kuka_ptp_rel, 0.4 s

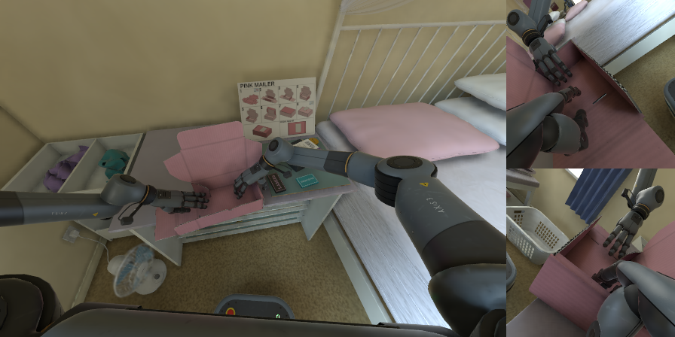R joints 70 32 -93 60 -44 55 85, 529 31 775, 0 5 -100, -37 93 4, 96, tips 18 -9 122, 29 106 123, 6 107 124, -18 107 121. L joints 70 94 -121 108 -16 24 68, 416 298 767, 0 0 -100, -37 93 0, 49, tips 28 -82 93, 33 -142 96, 6 -153 102, -22 -148 93. Torso joints 610. Base. Head 3 48. Camera 125 3 1364, 67 4 -74, 5 -100 0

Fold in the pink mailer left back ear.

L: PTP_REL {A1 -0.02, A2 0.00, A3 0.00, A4 -0.01, A5 0.04, A6 0.02, A7 -0.05}
L: GRIP(49.7)
L: SET_ring({ring_x -0.2, ring_y -1.4, ring_z -2.0})
